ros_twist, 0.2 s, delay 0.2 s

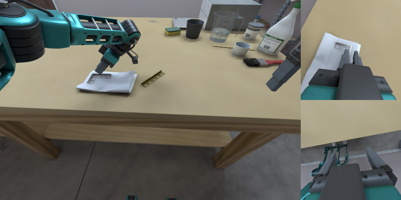R 372 -338 150, 0 0 -100, 0 -100 0, 94. L 574 247 37, -2 70 -71, 100 4 0, 18. Camera 119 4 357, 66 4 -75, 5 -100 0

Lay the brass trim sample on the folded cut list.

right_twist: {linear: {x: 0.000, y: 0.000, z: 0.000}, angular: {x: 0.00, y: 0.00, z: 0.00}}
right_gripper: {position: 0.094}
left_twist: {linear: {x: -0.010, y: -0.150, z: 0.072}, angular: {x: -0.56, y: -0.26, z: 0.60}}
left_gripper: {position: 0.029}
